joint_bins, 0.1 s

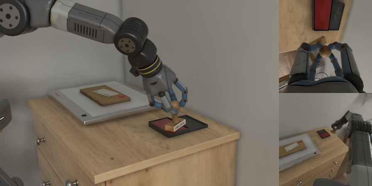R joints -5 63 45 -150 -51 163, 626 149 106, 35 43 -84, 92 3 40, 25, tips 0 -20 122, 19 0 122, 0 18 122, -20 0 122. Torso joints 246. Camera 765 -675 385, -26 92 -28, 96 26 -3

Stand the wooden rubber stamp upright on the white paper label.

128 126 129 127 127 129 21 128 128 128 128 128 128 128 128 128 128 128 128 128
